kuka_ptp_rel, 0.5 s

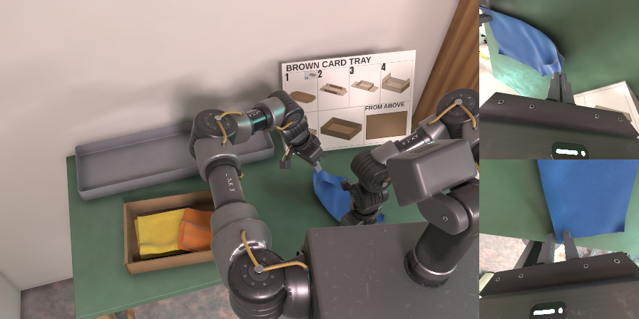R joints 89 0 -120 111 -62 -11 -16, 381 -44 20, 0 0 -100, 57 -82 0, 18. L joints 86 16 -105 76 -52 15 100, 579 41 77, -5 -43 -90, 80 52 -29, 2. Torso joints 802. Base. Camera -242 295 1203, 61 -2 -79, -6 -100 -2

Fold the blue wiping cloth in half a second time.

R: PTP_REL {A1 -0.36, A2 -0.35, A3 -0.11, A4 -0.34, A5 -0.04, A6 -0.02, A7 0.01}
R: GRIP(6.2)
L: GRIP(0.2)
